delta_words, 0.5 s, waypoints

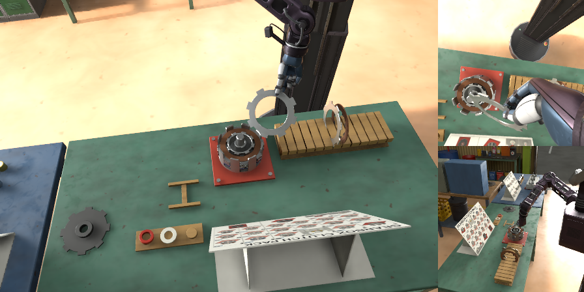R 130 662 654, -40 57 -72, 28 82 50, 0, tips 12 34 104, 19 45 106, 5 45 104, -8 35 47, -18 35 43. Base. Camera 912, -5 81 58, 100 6 0

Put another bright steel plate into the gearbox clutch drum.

R left 69 down 44 tipnear 26 ccw 21 tipleft 10t503520491i498489495m499492496r500500500l500500500 B500500500
